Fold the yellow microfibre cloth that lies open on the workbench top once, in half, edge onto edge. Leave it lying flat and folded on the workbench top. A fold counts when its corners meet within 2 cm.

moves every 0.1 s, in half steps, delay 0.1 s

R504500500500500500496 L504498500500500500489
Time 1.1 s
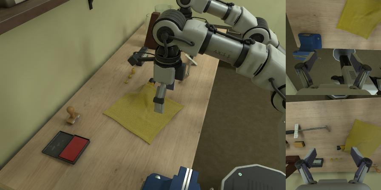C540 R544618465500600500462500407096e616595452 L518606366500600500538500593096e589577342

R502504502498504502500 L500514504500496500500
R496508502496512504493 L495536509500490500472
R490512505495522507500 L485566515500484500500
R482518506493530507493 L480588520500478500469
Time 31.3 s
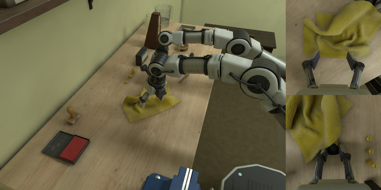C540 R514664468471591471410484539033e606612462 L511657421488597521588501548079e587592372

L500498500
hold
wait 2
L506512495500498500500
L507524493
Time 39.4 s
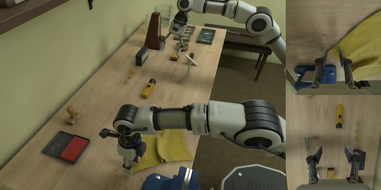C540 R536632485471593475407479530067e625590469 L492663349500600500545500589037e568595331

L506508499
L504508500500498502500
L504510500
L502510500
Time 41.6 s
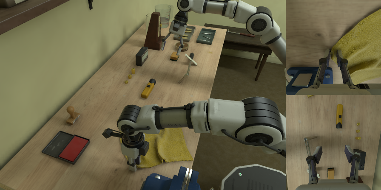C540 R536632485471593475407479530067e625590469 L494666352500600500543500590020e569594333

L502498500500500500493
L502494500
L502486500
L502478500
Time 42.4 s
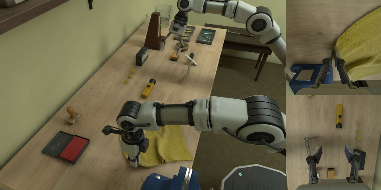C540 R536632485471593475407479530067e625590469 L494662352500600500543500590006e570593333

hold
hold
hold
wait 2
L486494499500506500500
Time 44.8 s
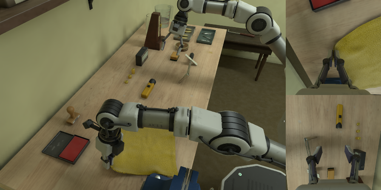C540 R536632485471593475407479530067e625590469 L472661350484599493560515578005e558611338

hold
L504488500501508506500
L504476502501514510500
L504452504502518516500
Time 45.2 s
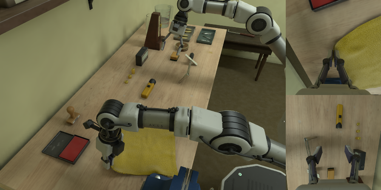C540 R536632485471593475407479530067e625590469 L472661350484599493561515578005e559610338

L503438510504516518500
L505434528505500514500
L508444545509480507500
L509458555510468503500
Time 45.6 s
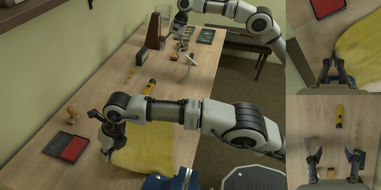C540 R536632485471593475407479530067e625590469 L472652351474597497567520572005e564601337

L511472555512464501500
L511482547514466501500
L510486541518468504500
L509490535523470506500
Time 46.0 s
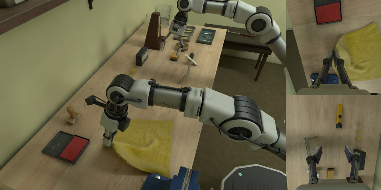C540 R536632485471593475407479530067e625590469 L473644362473596499548515587005e565602343

L509490531525472506500
L509494529524472504500
L507494531524472502500
L507498533522470500500
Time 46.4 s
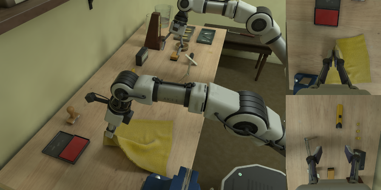C540 R536632485471593475407479530067e625590469 L474643369469595507530502596005e567598343

L505496534520468500500
L505500534516466498500
L505502536514466497500
L506508538514466495500
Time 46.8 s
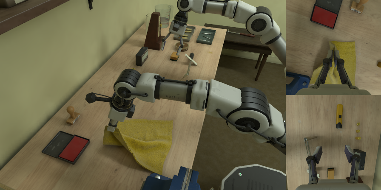C540 R536632485471593475407479530067e625590469 L475643374467593513512491599004e569597345

L504512536514464495500
L503514534514464495500
L505516532514464497500
L505516532514466497500
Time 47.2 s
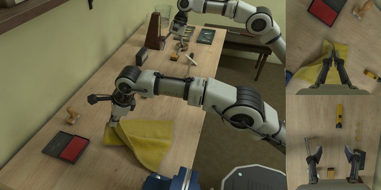C540 R536632485471593475407479530067e625590469 L475645382467593513485481597004e568600350

L507518531514466495500
L505520530514466495500
L505524528514464495500
L505526528512464495500
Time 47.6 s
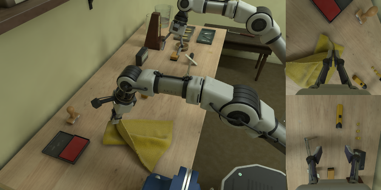C540 R536632485471593475407479530067e625590469 L475649389467593514462474589004e568602354

L507526525512466495500
L506526522510472497500
L505520514510478497500
L505510508
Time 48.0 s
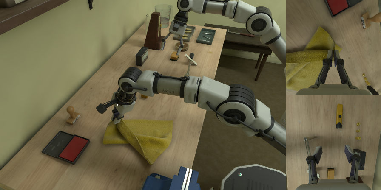C540 R536632485471593475407479530067e625590469 L475654394467593513443469576004e568604357

hold
L504498500
hold
hold
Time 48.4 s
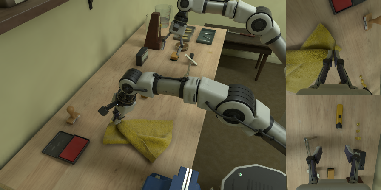C540 R536632485471593475407479530067e625590469 L476656395467593514439468572004e567604357

hold
L502498500500498500500
hold
hold
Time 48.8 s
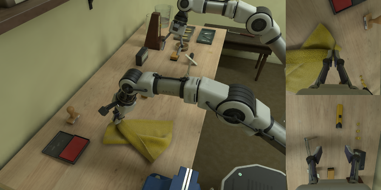C540 R536632485471593475407479530067e625590469 L476656395467593514439468572004e567604358

L504498498
hold
hold
hold
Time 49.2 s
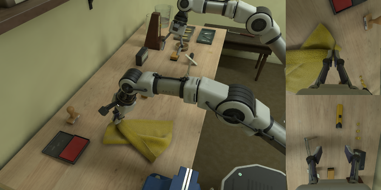C540 R536632485471593475407479530067e625590469 L476656395467593513438468572004e567604358

hold
L493512509
L484524518500498500500
L480536520
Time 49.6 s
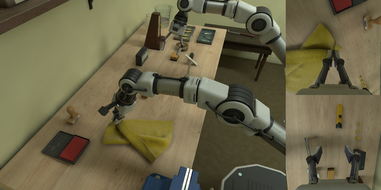C540 R536632485471593475407479530067e625590469 L475656395467593513438468572004e567605358

L481536516502496502500
L491526509502498502500
L498514504502498502525
L500504502500500500500
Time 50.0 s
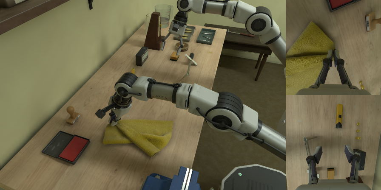C540 R536632485471593475407479530067e625590469 L471662398467593513437468571004e563614361

L500496504500500502500
L498478504503500508500
L502456500506502516500
L517440486503508514500
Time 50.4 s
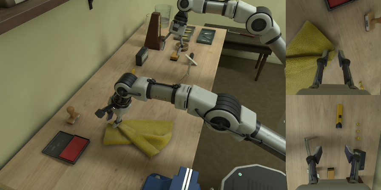C540 R536632485471593475407479530067e625590469 L470662400465593514438466571030e563615361

L531436471497514506500
L544452456487522495500
L549472447483528488500
L551488443480532484500
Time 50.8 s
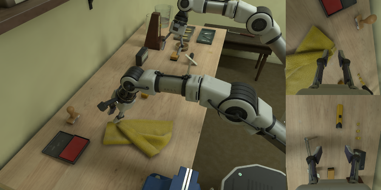C540 R536631485471592475407479530067e625590469 L475651395462591515446464576030e569601357

L550492441480532484500
L550494441480532484500
L550496441482534484500
L548500441484534483500
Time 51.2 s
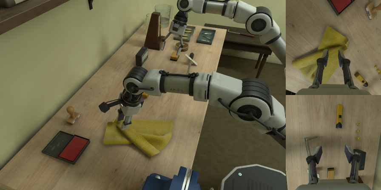C540 R536632485471593475407479530067e625590469 L484650384474596511461479590030e573594351

L548504441484534481500
L548508441484534481500
L546512439486536483500
L544516439488536483500
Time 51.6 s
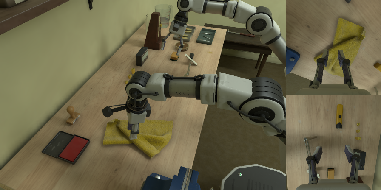C540 R536632485471593475407479530067e625590469 L493650373486599506481492598030e576589345

L542518440490534483500
L536518452492528485500
L527516463493522489500
L516508480
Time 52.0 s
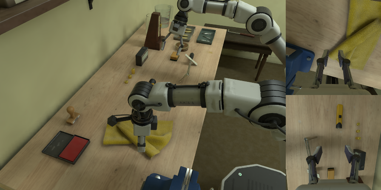C540 R536632485471593475407479530067e625590469 L500653363496600502500498600030e577586338

hold
hold
L502498500500500500500
hold
L504500500500504500504
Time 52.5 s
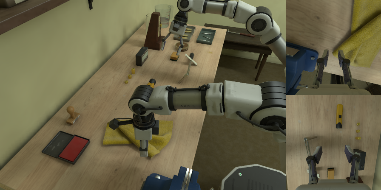C540 R536632485471593475407479530067e625590469 L502655360500600500508500600030e577586336

L506500503500512500500
L511502505500520500508
L513504507500526500500
L515506507500530500504
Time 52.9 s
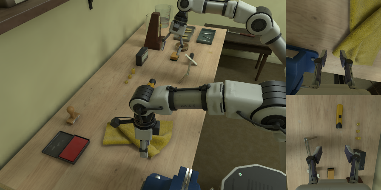C540 R536632485471593475407479530067e625590469 L503656360500600500515500599040e577586337

L515506509500532500500
L515506509500534500500
L515508509500532500500
L515508509500532500503
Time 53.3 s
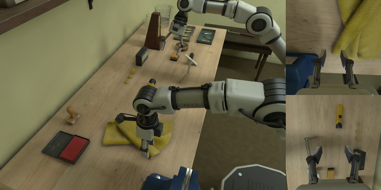C540 R536632485471593475407479530067e625590469 L506657362500600500538500593044e579585337

L517508508500532500500
L515508507500532500500
L515510507500532500500
L513512507500528500500
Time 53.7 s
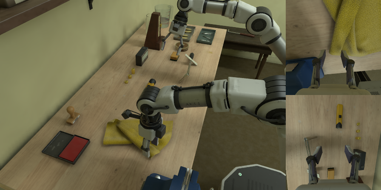C540 R536632485471593475407479530067e625590469 L508659364500600500557500582047e580583338

L511516505500522500500
L508520503500514500500
L506526501500508500500
L504524500500506500500
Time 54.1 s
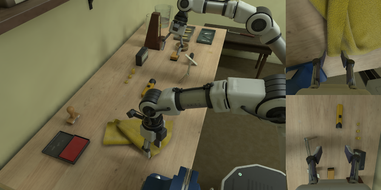C540 R536632485471593475407479530067e625590469 L510662365500600500567500574047e581583339

L504516500
L502506500
hold
hold
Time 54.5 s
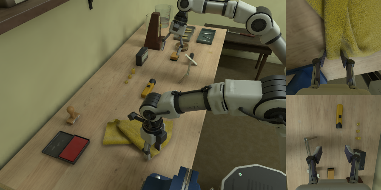C540 R536632485471593475407479530067e625590469 L510666365500600499569500573047e580584339

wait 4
L500498500
hold
hold
hold
L499498494500500502492
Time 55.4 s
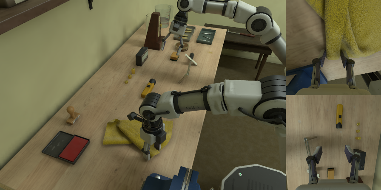C540 R536632485471593475407479530067e625590469 L510666365500600499569500573047e580584340

L495496490500500502490
L493496491500500500490
L493496493500500500490
L495498492500500500490
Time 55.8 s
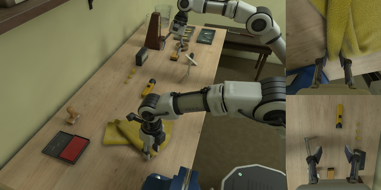C540 R536632485471593475407479530067e625590469 L508666363500600500569500573033e579585339

L495496492500500500490
L495498490500500500490
L495498492500500500490
L497498492500500500492
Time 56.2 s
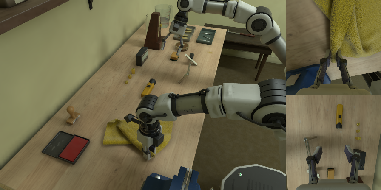C540 R536632485471593475407479530067e625590469 L507666362500600500569500573013e578585337

L497498494500500500495
hold
L502498500
L502494500
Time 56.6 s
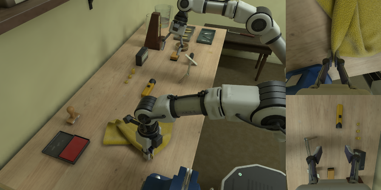C540 R536632485471593475407479530067e625590469 L506666361500600500569500573005e577586337

L502488500
L504482502
L506476503
L507470505
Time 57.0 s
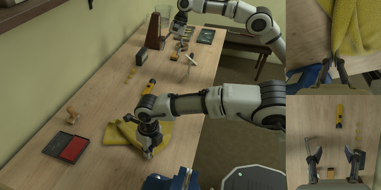C540 R536632485471593475407479530067e625590469 L506664361500600500569500573005e578585337

L507466505
L504476504
L504488502
hold
